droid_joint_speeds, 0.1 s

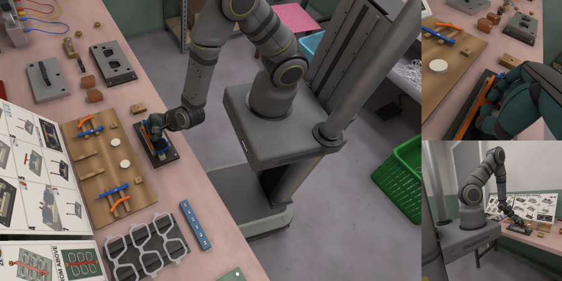R joints 5 35 13 134 70 -43 20, 435 -39 841, 42 11 -90, 17 -98 -5, 3, tips 15 27 91, 15 47 92, 5 37 55. Torso joints 588. Base. Camera 461 498 1580, -23 -52 -82, -95 29 9

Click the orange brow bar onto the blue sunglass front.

[0.00, 0.00, 0.00, 0.00, 0.00, 0.00, 0.00, 1.00, 0.000, 0.000, 0.000, 0.000, 0.000, 0.000, 0.000, 0.000, 0.000, 0.000, 0.000, 0.000, 0.00]
